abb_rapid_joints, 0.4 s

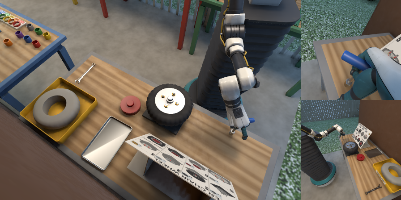R joints 27 -6 74 21 -69 -15, 575 -87 95, -9 29 -95, 94 34 2, 66, tips 15 -12 123, 18 32 78, 4 106 126, -10 37 60, -21 35 56. Torso joints 462. Base. Camera 961 -440 887, -51 -7 -86, -13 99 -1
MoveAbsJ [27.2,-5.9,73.6,21.5,-69.0,-14.7], vmax, fine, tool0;
g_MoveTo 66.1;
Set_thumb [14.8,-12.2,122.9];
Set_index [18.5,32.0,78.0];
Set_middle [3.8,105.8,125.6];
Set_ring [-10.1,36.7,59.5];
Set_little [-20.8,35.5,56.3];
Set_torso [462.3];
Set_base [0.0,0.0,0.0];

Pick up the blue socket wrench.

MoveAbsJ [29.7,-6.9,85.1,19.1,-81.9,-9.3], vmax, fine, tool0;
g_MoveTo 65.7;
Set_thumb [14.8,-12.6,123.6];
Set_index [18.5,31.7,77.6];
Set_middle [3.9,105.5,125.5];
Set_ring [-10.1,39.2,57.1];
Set_little [-21.1,39.6,52.8];
Set_base [-0.2,0.0,0.0];
